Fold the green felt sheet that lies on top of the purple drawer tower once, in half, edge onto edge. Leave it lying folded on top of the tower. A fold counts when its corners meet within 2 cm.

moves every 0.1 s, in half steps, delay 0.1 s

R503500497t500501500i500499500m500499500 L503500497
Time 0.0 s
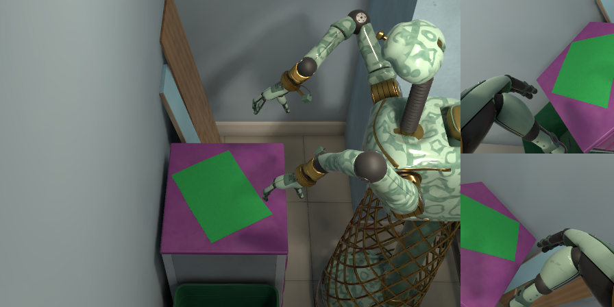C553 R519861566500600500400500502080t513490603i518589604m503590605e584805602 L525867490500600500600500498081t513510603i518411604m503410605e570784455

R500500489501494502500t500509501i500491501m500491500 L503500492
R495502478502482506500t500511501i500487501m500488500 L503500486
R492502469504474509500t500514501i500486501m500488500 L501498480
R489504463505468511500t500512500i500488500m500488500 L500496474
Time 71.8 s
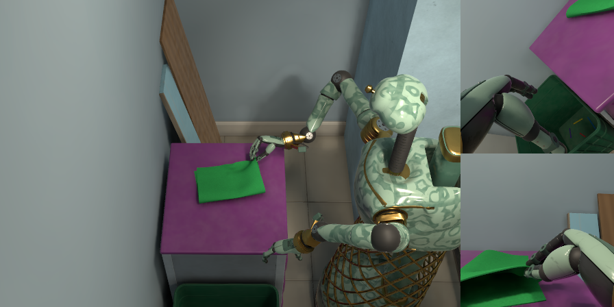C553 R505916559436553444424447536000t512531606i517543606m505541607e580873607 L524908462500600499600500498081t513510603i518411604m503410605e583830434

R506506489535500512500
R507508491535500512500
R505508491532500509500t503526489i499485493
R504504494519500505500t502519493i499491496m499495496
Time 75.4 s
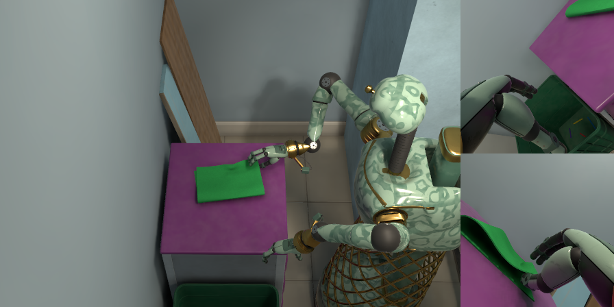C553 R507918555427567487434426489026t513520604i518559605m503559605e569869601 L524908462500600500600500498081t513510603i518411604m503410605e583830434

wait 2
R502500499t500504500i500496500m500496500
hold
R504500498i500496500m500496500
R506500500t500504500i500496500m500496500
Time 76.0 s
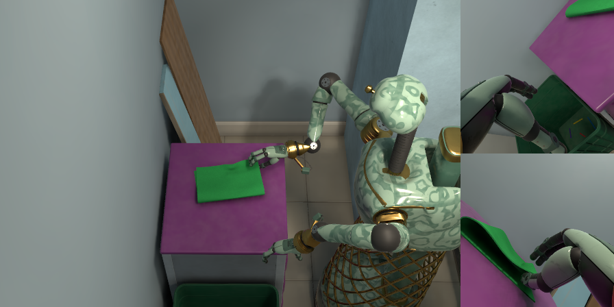C553 R507918555427567487434426488020t513523604i517556605m503556605e569869601 L524908462500600500600500498081t513510603i518411604m503410605e583830434

R506500500i500496500m500496500
R506500500t500503500i500496500m500496500
R506500500t500503500i500495500m500495500
R506500500t500503500i500495500m500495500
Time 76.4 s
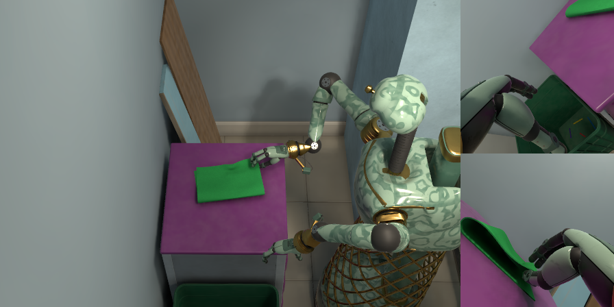C553 R508918555427567487434426488012t513526604i517551605m503551605e570870602 L524908462500600500600500498081t513510603i518411604m503410605e583830434

R504500500t500503500i500495500m500495500
R503498501497502499500t500504500i500495500m500495500
R501494502486500497500i500495500m500495500
R502492504472500494500t500504500i500495499m500495500
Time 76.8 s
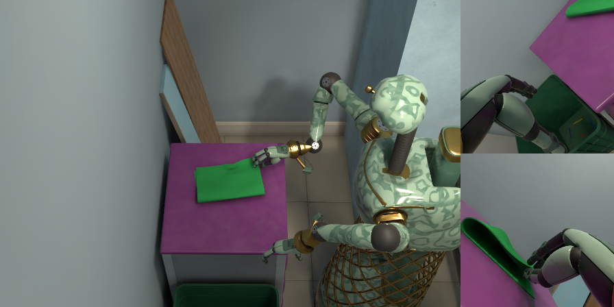C553 R508918555427567486434426491002t513530604i518545606m503545605e571870602 L524908462500600500600500498081t513510603i518411604m503410605e583830434

R502492504465500495500t500504500i500494499m500495500
R502492504464500495500t500504500m500495500
R502492504463500494500t500506500i500495499
R502494504463500494500t500505499i500497499m500498499
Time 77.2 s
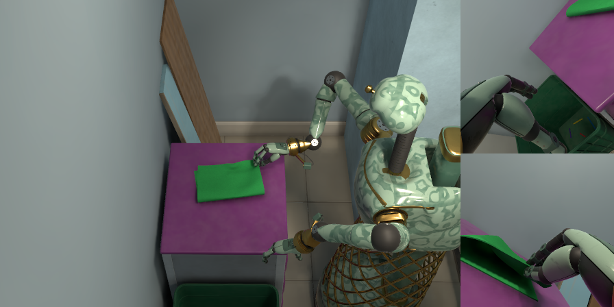C553 R508916555430564468430429510000t513531605i518542606m503541606e576872605 L524908462500600500600500498081t513510603i518411604m503410605e583830434

R502494504465500495500t501511496i499493497m501495497
R501494502465500495500t502520492i498488495m501492496
R501496502463500494500t502525489i498485493m501490495
R501496502463500494500
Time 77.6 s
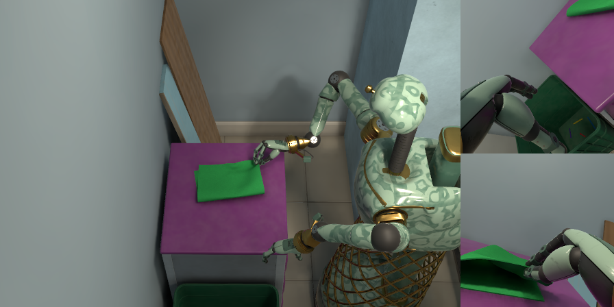C553 R508915555433556451427438529000t513531605i519540605m504540606e579874607 L524908462500600500600500498081t513510603i518411604m503410605e583830434

R503496501465500495500
R503496501465500495500
R501496502464500495500
R502498499463500494500
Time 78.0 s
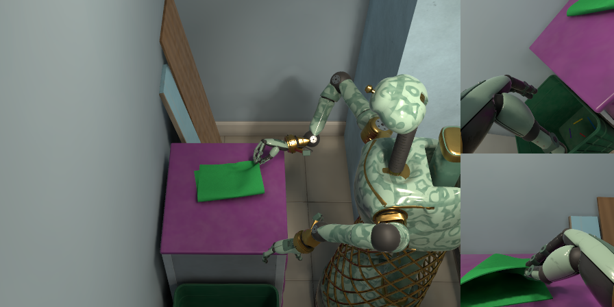C553 R508914556436543437424452545000t512532605i517540605m504540606e580876608 L524908462500600500600500498081t513510603i518411604m503410605e583830434

R502498499465500493500
R502498499465500495500
R502500499464500495500
R503502497468500496500
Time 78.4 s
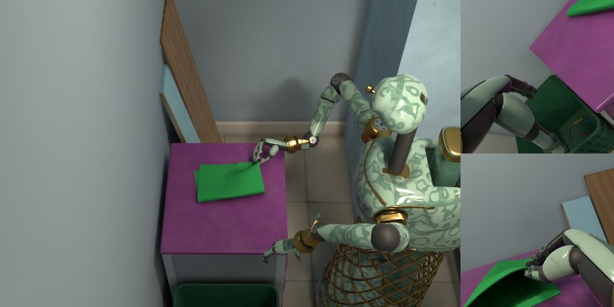C553 R508913555437527427422470556000t512532605i517540605m504540606e580878608 L524908462500600500600500498081t513510603i518411604m503410605e583830434

R501500497493500499500
R502498499520500502500
R502498499530500505500
R502500499533500506500
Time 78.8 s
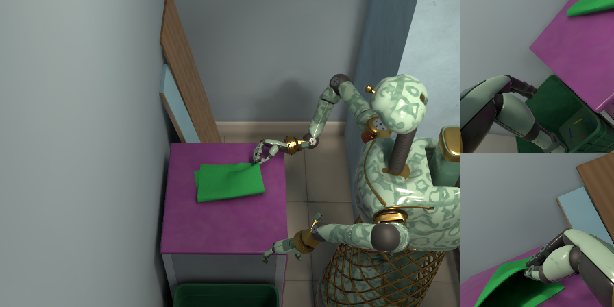C553 R508913555437527427422470555000t512532605i517540605m504540606e580877608 L524908462500600499600500498081t513510603i518411604m503410605e583830434

R503502497533500506500
R503504497532500504500
R501504497532500504500t503524490e497498499
R503504497531500507500
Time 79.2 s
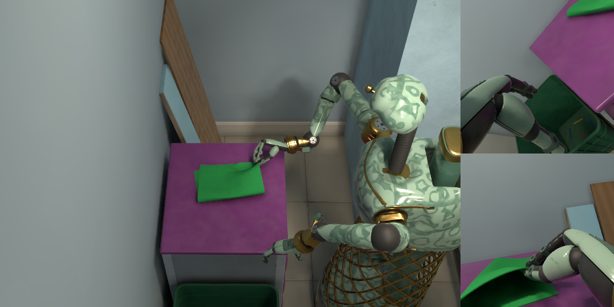C553 R508914555436542436424454546000t512532605i517540605m504540606e580876607 L524908462500600500600500498081t513510603i518411604m503410605e583830434

R503504497531500507500
R503506497532500504500
R503506497532500504500
R502506495531500507500
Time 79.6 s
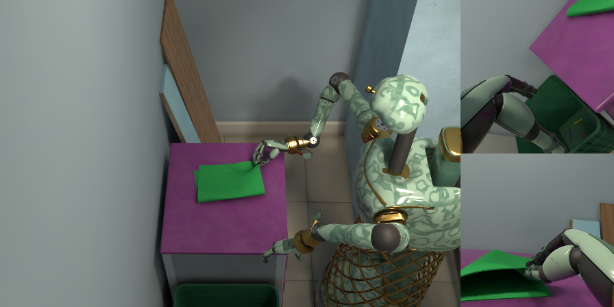C553 R508916555434553447426441533000t512532605i517541605m504540606e578875607 L524908462500600499600500498081t513510603i518411604m503410605e583830434

R502506495531500507500
R502506495530500505500
R501504497518500501500
hold
